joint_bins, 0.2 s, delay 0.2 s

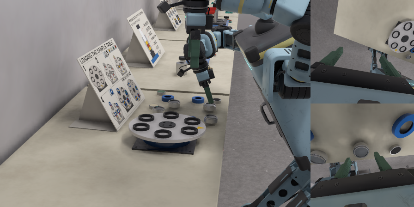R joints 110 71 -86 140 104 -96 70, 269 -280 59, -34 1 -94, 0 -100 -1, 69. L joints 26 130 25 95 133 -104 20, 386 418 384, 0 0 -100, 0 -100 0, 110. Torso joints 386. Base. Camera 469 1754 688, 1 -95 -31, -100 -2 2

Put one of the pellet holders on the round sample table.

126 128 127 128 125 129 128 161 128 128 128 128 128 128 128 255 128 128 128 128
